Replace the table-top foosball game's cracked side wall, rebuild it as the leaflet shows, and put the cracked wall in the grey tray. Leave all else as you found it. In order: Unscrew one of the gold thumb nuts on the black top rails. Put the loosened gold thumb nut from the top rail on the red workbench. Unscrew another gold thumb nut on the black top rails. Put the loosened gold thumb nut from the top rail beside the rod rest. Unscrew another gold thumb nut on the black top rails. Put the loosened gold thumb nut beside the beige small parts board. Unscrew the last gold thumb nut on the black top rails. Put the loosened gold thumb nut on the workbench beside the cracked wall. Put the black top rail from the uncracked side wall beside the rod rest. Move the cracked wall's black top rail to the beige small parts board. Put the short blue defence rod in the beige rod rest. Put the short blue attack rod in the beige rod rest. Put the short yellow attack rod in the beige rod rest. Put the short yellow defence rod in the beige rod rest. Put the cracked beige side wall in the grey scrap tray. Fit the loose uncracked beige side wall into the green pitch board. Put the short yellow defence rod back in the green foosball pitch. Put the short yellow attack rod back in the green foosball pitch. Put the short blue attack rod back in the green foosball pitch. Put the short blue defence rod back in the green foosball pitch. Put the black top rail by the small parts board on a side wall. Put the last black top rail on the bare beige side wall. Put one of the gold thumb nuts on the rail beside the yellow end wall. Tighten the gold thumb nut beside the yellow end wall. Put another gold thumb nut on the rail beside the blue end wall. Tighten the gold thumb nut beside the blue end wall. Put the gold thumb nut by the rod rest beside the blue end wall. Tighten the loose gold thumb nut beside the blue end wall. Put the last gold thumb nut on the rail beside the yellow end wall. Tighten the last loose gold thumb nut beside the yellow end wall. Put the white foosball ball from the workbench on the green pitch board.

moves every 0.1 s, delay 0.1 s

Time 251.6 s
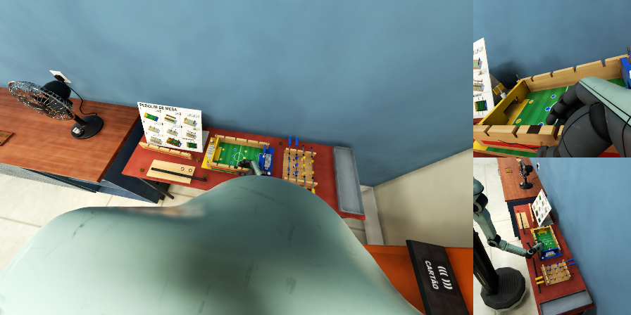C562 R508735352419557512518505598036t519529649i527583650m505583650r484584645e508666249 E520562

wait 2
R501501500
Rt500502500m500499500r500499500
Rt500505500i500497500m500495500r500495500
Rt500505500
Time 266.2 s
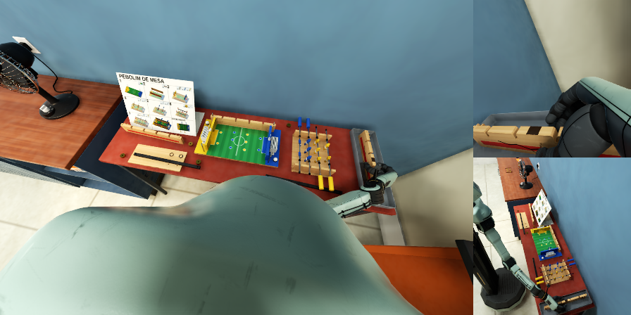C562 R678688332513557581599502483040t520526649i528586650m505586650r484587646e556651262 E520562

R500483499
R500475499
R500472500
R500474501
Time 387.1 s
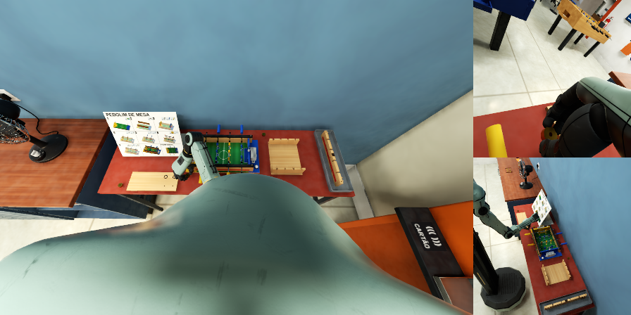C562 R426711334500600505421503438018t519539648i530574649m508576649r487552568e486659280 E510562

R506467528499497499500
R507483537499496500500
R508498537500496500500
R506509523
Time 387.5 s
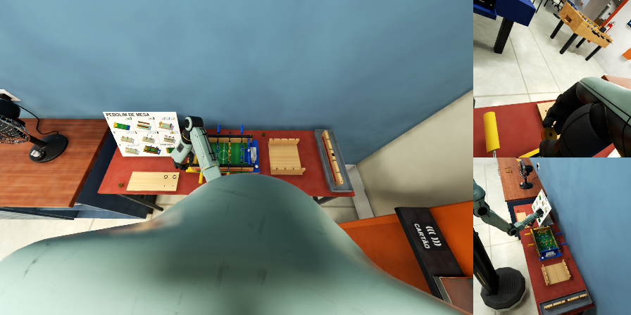C562 R429702348500600504425503434018t519539648i530574649m508576649r487552568e484652293 E510562

R503514507
R501510500
hold
R500500500500500500500
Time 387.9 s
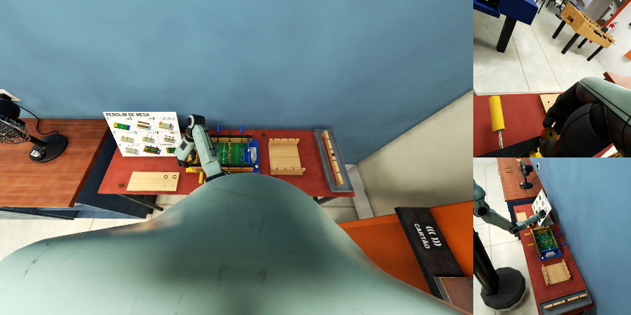C562 R430707350500600504425503434018t519539648i530574649m508576649r487552568e483651295 E510562

hold
hold
R501502500
R501504500
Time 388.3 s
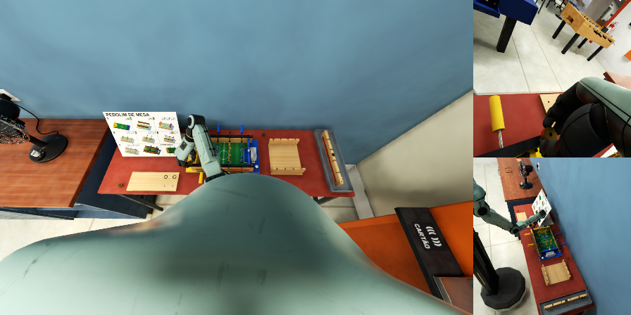C562 R430707350500600504425503434018t519539648i530574649m508576649r487552568e483651295 E510562

hold
hold
hold
R500500500
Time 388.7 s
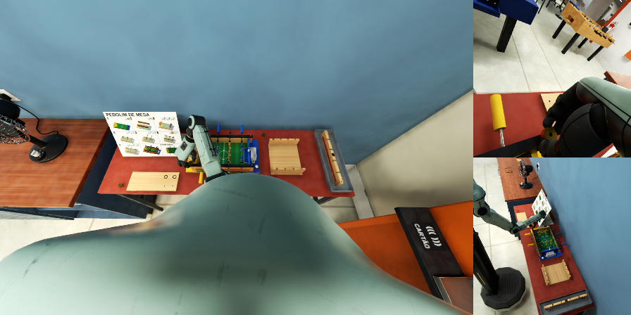C562 R430708350500600504425503434018t519539648i530574649m508576649r487552568e483651295 E510562

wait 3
R500501500
R500503500
R501504499
R501505499
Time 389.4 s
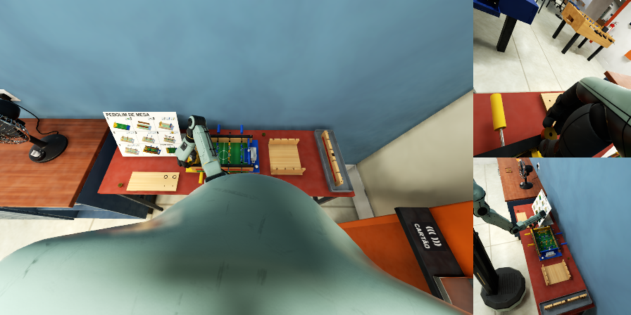C562 R430708350500600504425503434018t519539648i530574649m508576649r487552568e483651295 E510562

R500505500
R500503500
R500502500
hold
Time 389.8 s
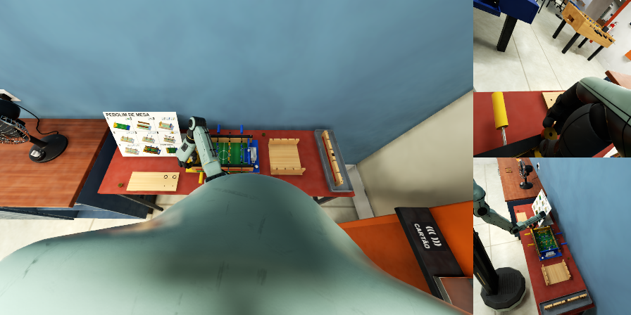C562 R430710350500600504425503434017t519539648i530574649m508576649r487552568e483651295 E510562

hold
R500502500500519500500
R500502500500538500500
R500501499500543500500
R500501499500543500500
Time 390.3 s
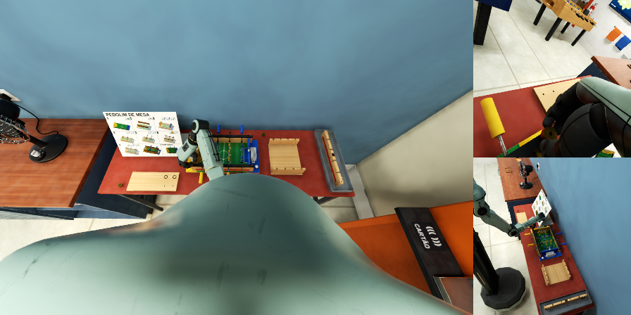C562 R431710351502600504407503465017t519539648i531574649m508575649r487552568e489658284 E510562

R500502500501537500500t501508498i499497500m500496499
R500502500501520501500t501501500i500499500m500499500
Rt501499500i500501500m500501500
R500502501500500500500
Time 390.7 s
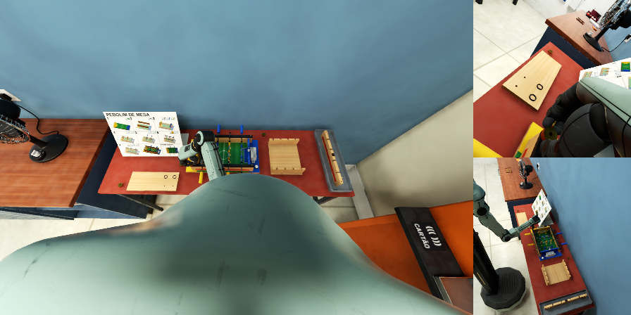C562 R432710353503600503400503506018t518538649i531575649m508576650r487552568e493662274 E510562

Rt501499500i500501500m500501500
Rt500499500i500501500m500501500
Rt500496500i500504500m500504500
Rt500490500i500510500m500508500r500498505
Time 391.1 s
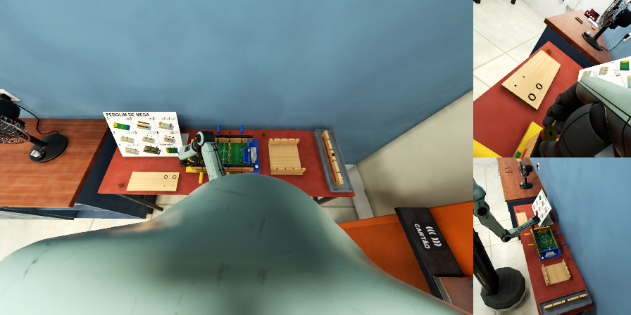C562 R432711352503600503400503505022t519536649i531577649m508577649r487552568e493662274 E510562

R500500500500499500500i500510500r500497508
R500500500500491500500i500506500r500497508
R500500500500484500500i500501500m500502500r500499506
R500500501500488500500r500500504
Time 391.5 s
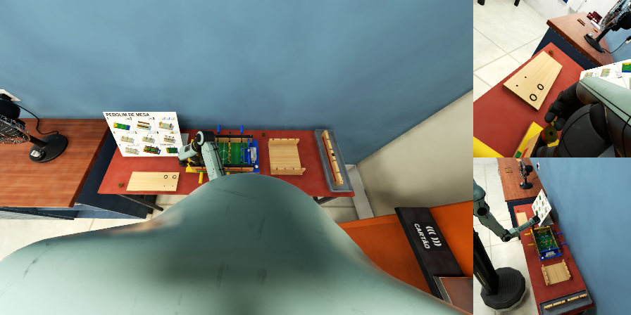C562 R431711352503600503400503496040t519527649i531587649m508585649r487549576e492661277 E510562

Rr500500503
R500500499
R500499499500500500500
hold
